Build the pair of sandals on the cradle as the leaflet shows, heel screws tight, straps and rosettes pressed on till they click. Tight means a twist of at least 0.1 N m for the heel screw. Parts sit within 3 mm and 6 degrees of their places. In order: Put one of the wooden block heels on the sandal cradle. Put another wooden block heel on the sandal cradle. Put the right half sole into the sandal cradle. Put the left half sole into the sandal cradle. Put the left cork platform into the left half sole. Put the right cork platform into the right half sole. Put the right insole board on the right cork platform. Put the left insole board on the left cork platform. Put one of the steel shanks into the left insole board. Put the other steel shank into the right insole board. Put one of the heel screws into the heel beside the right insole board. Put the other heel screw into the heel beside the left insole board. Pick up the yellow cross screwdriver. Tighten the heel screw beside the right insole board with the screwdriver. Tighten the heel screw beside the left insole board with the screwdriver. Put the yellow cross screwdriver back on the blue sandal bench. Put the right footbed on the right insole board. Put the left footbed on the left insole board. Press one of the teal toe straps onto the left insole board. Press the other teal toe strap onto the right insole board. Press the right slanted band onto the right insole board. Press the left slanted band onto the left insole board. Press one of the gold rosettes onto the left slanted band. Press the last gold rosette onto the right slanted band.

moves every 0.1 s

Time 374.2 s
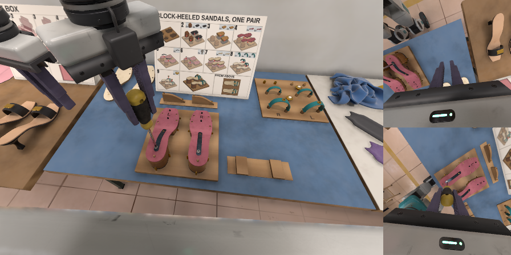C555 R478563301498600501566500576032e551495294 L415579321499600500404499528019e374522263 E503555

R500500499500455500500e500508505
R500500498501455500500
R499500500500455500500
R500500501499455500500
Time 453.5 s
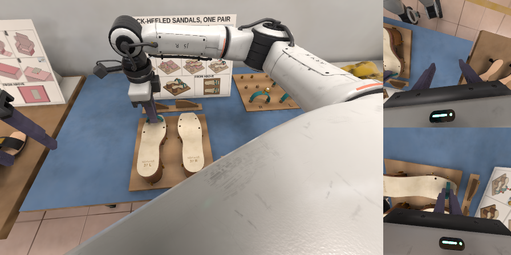C555 R471605333497600499491501600011e544545339 L410585287500600499413499451076e384516219 E469555

R500503500
R500503500
R500504500
R500505499
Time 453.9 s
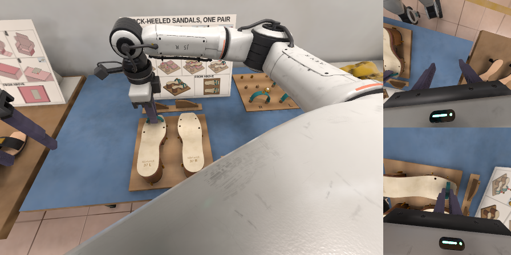C555 R471606333497600499491500600011e544545339 L410585287500600499413499451076e383516219 E469555

R500504499
R500500500
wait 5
R500500499
hold
hold
hold
hold
R500501500
R500502500
R500503500
R500504500
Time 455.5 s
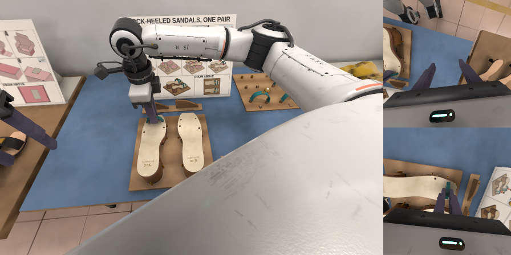C555 R471606333497600499491500600011e544545339 L410585287500600499413499451076e383516219 E469555

R500505499
R500506499
hold
hold
R500505499
R500502500
R500500500
R500499500
R500498500
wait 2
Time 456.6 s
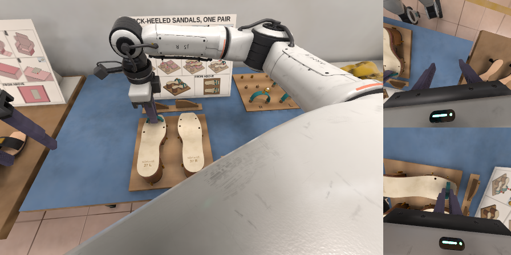C555 R471605333497600500491500600011e544545339 L410585287500600499413499451076e384516219 E469555

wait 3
R500500499
R500501499
hold
R500501500
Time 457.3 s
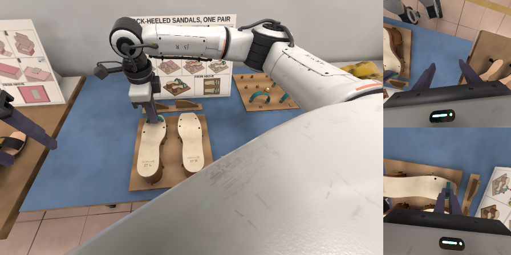C555 R471606333497600499491501600011e544545339 L410585287500600499413499451076e384516219 E469555

hold
hold
R500500500500500500517
hold
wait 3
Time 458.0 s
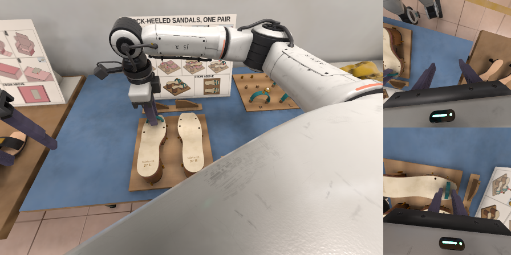C555 R471606333497600499491501600028e544545339 L410585287500600499413499451076e384516219 E469555

hold
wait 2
R500492500
R501483500
R502473500
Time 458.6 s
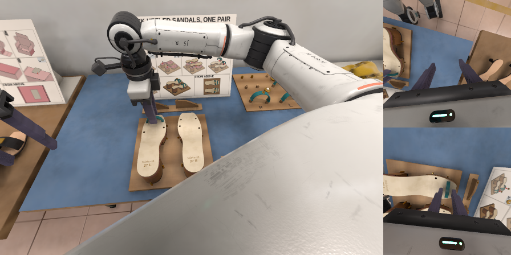C555 R471602333497600499491501600028e544543339 L410585287500600499413499451076e384516219 E469555

R507467502
R520470506
R534478509e532484504
R542487512e542484502
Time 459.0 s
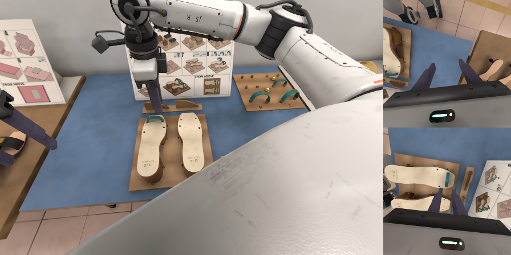C555 R480590335497600499491500600028e552536341 L410585287500600499413499451076e384516219 E469555

R545494513
R546498513
R546499513
R546498513
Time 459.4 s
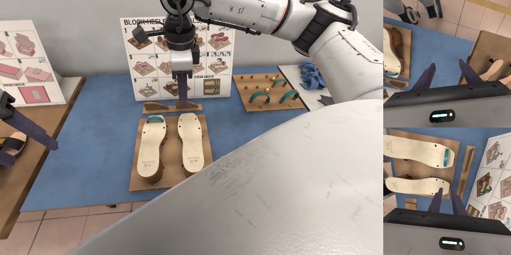C555 R499589341496600499491500600028e572536339 L410586287500600499413499451076e383516219 E469555

R547498513
R546498513
R546498513
R546497513
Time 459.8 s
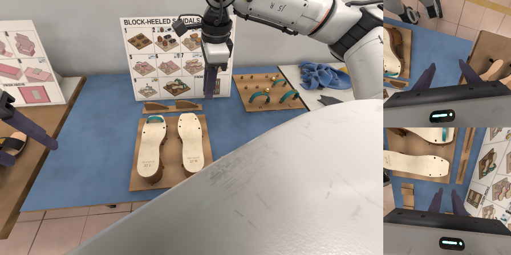C555 R520588347496600499491501600028e590536334 L410586287500600499413499451076e383516219 E469555

R546497513
R546497514500501499500
R545498515
R545499516
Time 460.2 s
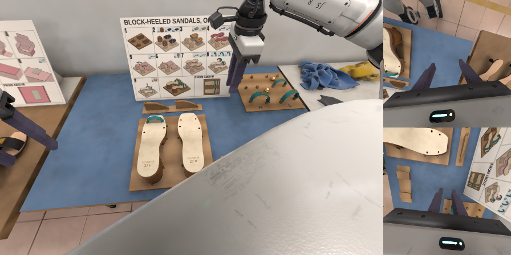C555 R539586354497600499491501600028e605535325 L410586287500600499413499451076e383516219 E469555

R545501517
R545502519
R544502520
R543504522
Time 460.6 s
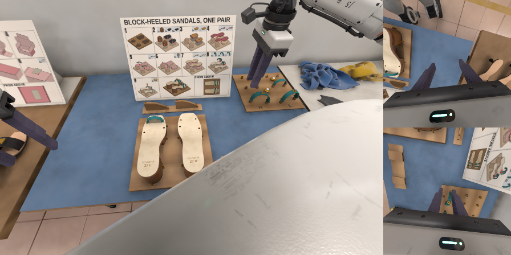C555 R559587362497600499492501600028e614535316 L410586287500600499413499451076e383516219 E469555

R541506524
R540507525
R540507526
R539507527
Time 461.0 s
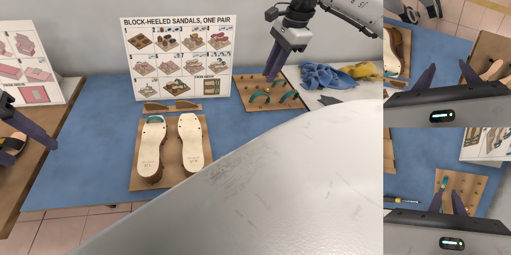C555 R577590373497600499492501600028e617535313 L410586287500600499413499451076e383516219 E469555

R538508528
R538509528
R538509528
R537510528
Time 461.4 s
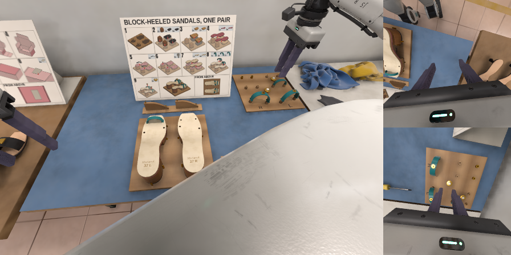C555 R593594385497600498492501600028e614536316 L410586287500600499413499451076e383516219 E469555

R535512527
R526519520
R516524512
R507523506
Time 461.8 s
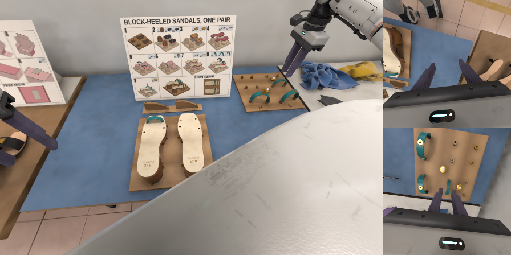C555 R605601394497600498492501600028e609538321 L410586287500600499413499451076e383516219 E469555

R501517502
R499509500
R500503500501500500500
hold
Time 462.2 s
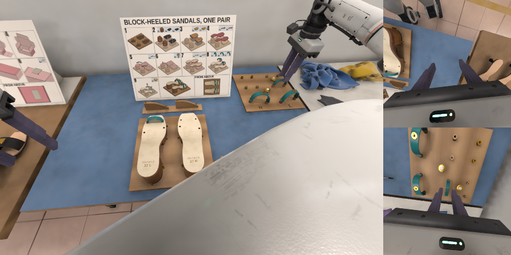C555 R606606394497600499492500600028e610539321 L410586287500600499413499451076e383516219 E469555

hold
hold
R500501500
R500503500
R500504500
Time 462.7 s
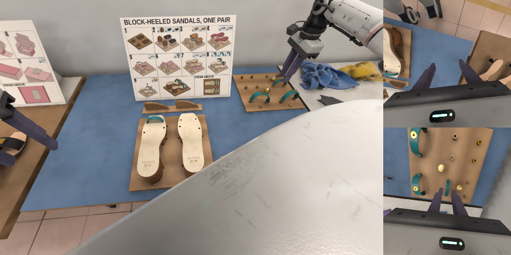C555 R606607395497600500492500600028e610539321 L410586287500600499413499451076e383516219 E469555

R499505500
R499506500
R500506500
R500506500
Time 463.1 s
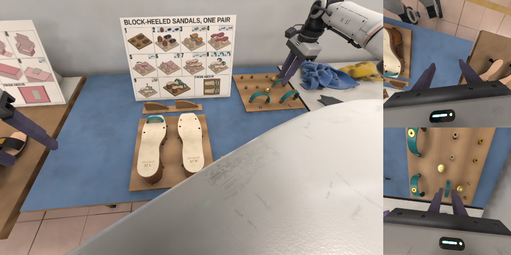C555 R606609395497600500492500600028e610540321 L410586287500600499413499451076e383516219 E469555

R500506500
R500505500
R500504500
R500504499
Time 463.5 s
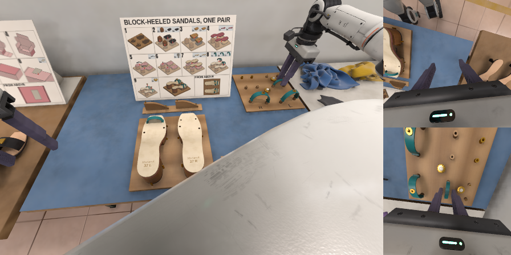C555 R605612395497600500492500600028e610540321 L410586287500600499413499451076e383516219 E469555

hold
R500500500
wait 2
R500500500500500500472
hold
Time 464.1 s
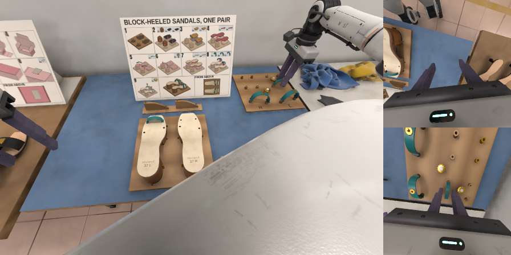C555 R605612394497600500492500600028e610540321 L410586287500600499413499451076e383516219 E469555

hold
hold
hold
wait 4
R500498500
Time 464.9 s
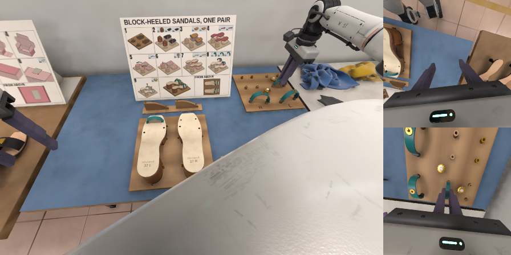C555 R605612394497600500492500600011e610540320 L410586287500600499413499451076e383516219 E469555

R500496500
R500494500
R500494500
R500494500
